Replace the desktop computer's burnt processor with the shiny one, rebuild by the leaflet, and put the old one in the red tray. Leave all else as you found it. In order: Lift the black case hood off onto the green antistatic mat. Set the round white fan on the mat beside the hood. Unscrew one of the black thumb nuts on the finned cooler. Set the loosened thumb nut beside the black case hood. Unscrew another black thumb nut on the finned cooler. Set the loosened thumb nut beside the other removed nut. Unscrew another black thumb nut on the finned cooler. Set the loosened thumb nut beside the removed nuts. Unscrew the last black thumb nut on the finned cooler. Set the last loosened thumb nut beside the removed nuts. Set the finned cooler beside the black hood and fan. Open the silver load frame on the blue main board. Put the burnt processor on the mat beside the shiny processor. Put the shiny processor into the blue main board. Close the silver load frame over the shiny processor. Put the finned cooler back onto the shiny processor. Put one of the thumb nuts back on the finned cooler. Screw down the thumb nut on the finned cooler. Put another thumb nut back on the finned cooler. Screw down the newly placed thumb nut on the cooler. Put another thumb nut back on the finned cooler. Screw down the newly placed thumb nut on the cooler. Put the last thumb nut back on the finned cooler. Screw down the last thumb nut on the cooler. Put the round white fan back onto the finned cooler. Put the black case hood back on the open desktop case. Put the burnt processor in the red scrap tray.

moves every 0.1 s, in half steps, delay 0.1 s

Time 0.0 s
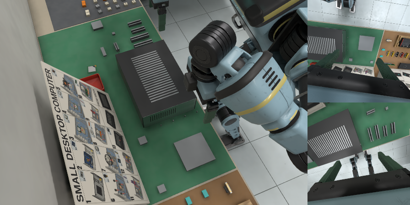C559 R497659428500600500473500596110e485638497 L525654342500600500527500404110e581634302

hold
B502502504
B508509515
B516517529
B523525541
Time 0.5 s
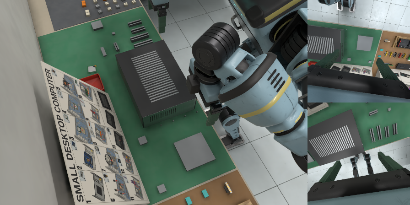C559 R496659420500600499469501595110e481638487 L528654335500600499531500405110e585634297

B527530549
B528532552
B526531550
B523526543
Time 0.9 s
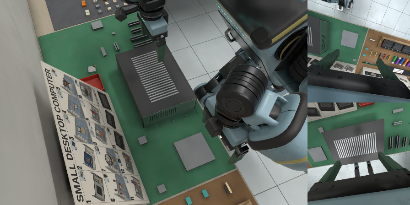C559 R494659387500600500455500589110e470638453 L538655308500600500544500410110e601634280

B517519533
B510511519
hold
hold
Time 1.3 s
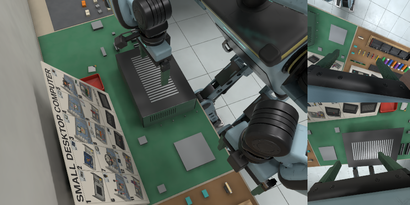C559 R495659373500600500449500586110e466638437 L544655297500600500550500414110e609635273

hold
hold
hold
hold
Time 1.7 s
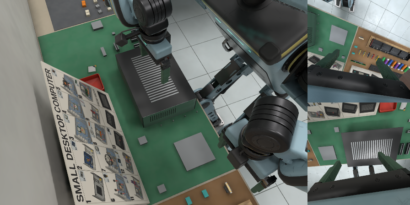C559 R495659374500600500449500586110e466638438 L544655298500600500550500413110e608634274

hold
E499499
E487488
E468470
E455457
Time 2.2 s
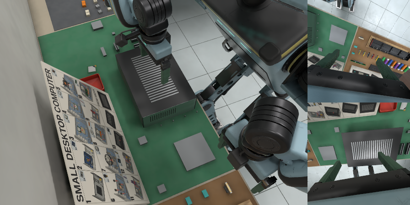C559 R495659374500600500449500586110e466638437 L544655298500600500550500413110e608634273

E459461
hold
hold
hold
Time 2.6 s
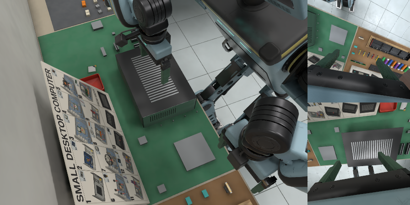C559 R495659374500600500449500586110e466638437 L544654298500600500550500413110e608634273

hold
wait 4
R503500500499500499500
R508500500498500496500
R513502498498502493500e499496504
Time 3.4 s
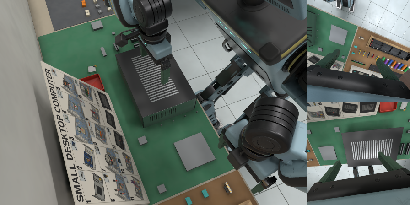C559 R496659374501600499449501586110e466638437 L544654298500600500550500413110e608634273

R518502498497502489500e498494509
R524500497496504486500e498494509
R530500497496504483500e498496509
R535500497495504479500e498498509
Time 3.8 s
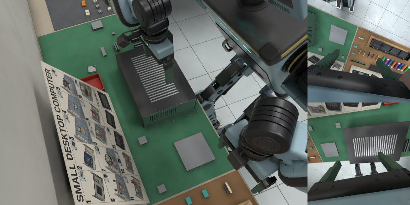C559 R500659374509600497452507587110e466637439 L544654298500600500550500413110e608634273

R541498496495506476500e495500514
R545496498494508473500e496498513
R551490497494510471500e495496517
R555486499495512466500e495490520
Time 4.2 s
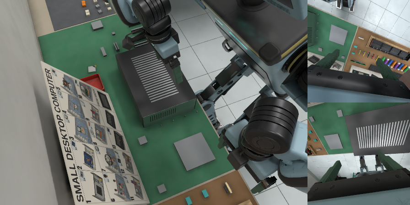C559 R508659373524597493457517589110e465637441 L544654298500600500550500413110e608634274

R558482498498514463500e495492520
R561474498499516459500e495494520
R562468500500520455500e494498524
R561460498503522452500e494494524
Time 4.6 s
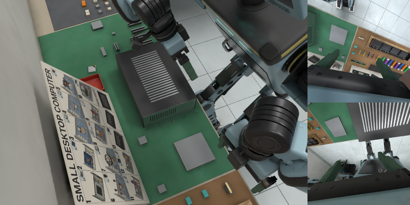C559 R522654373551585486476530592110e464635447 L544655298500600500550500413110e608635273

R559452497505524450500e494492527
R554444494507528447500e494494527
R549436493511530443500e496494529 Le503498500
R540432488515532441500e496494529 Le500502500
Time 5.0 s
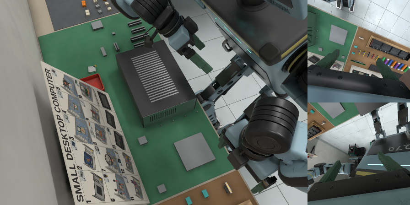C559 R534643372575562477505529596110e463633452 L544654298500600500550500413110e608634273

R530428481518536438500e497496530
R516424477521538438500e497494533
R502424474524540435500e499496531
R488428468528540433500e499496531
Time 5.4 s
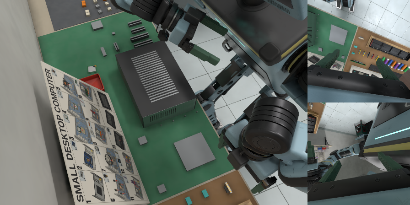C559 R540628368588528461539505592110e463631459 L544655298500600500550500413110e608635273

R471432463529542432500e500492533
R454442458532546432500e500494535
R438454458536548430500e500498535
R424470459539548430500e500500535
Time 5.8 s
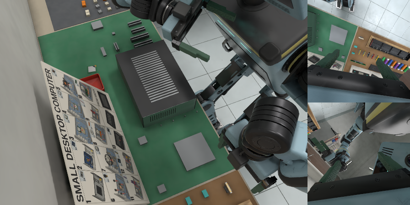C559 R532614360577498436558459571110e463630466 L544655298500600500550500413110e608635273

R413484462539548433500e502498534
R403502467539550433500e505494534
R398520476539552433500e505496534
R396536484541552437500e505496534
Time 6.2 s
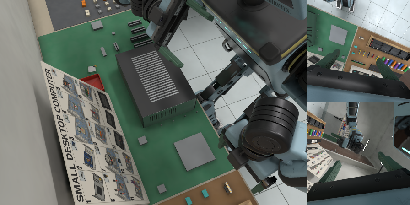C559 R513612352544489411544416532110e463629474 L544654298500600500550500413110e608634273

R395546497539552441500e505498534
R400560509541552445500e506494532
R406568520541550448500e507492528
R418576534541550451500e507494525
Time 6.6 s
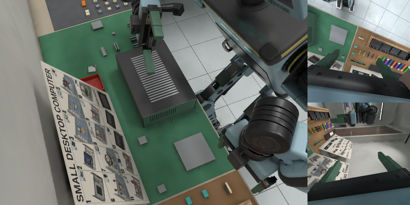C559 R491623352506507400507400493110e465628481 L544654298500600500550500413110e608634273

R427584548542548454500e508494526
R441588560543546458500e507496528
R454588569545544459500e507494525
R466586580545542462500e508494524
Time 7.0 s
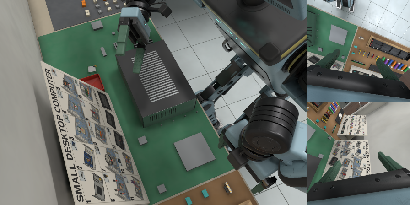C559 R477641363480540410468411468110e466627487 L544655298500600500550500413110e608635273

R478584588545538465500e510494522
R489578593545534468500e508498521
R499570596545532471500
R508562596544530472500
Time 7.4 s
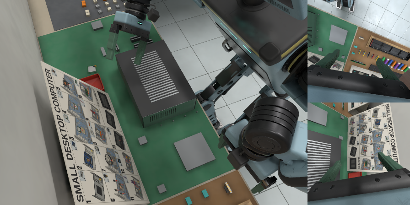C559 R473659383473572436436437456110e468627492 L544654298500600500550500413110e608634273

R513552593541528475500
R519544592541524478500
R523536591540520480500
R523526585537518482500
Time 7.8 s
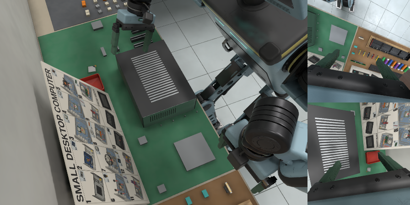C559 R476670403478592466418464455110e470627497 L544655298500600500550500413110e608634273

R523520580535516485500
R524514572532512486500
R522510565528510487500
R519504557525508490500
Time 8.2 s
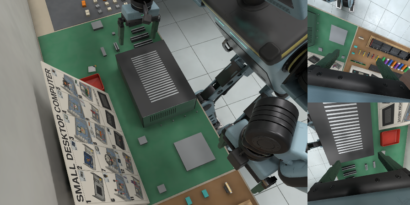C559 R481674420487599492411485458110e471627500 L544654298500600500550500413110e608634273

R518502549522508490500
R516500542518506492500
R513500533515504495500
R508500526512502495500
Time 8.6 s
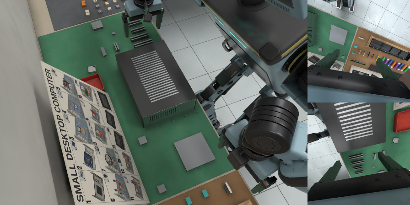C559 R485674430493599507408496461110e472626501 L544655298500600500550500413110e608634273

R505500518508502497500
R505498510506502497500
R502498504503500500500
R500500500
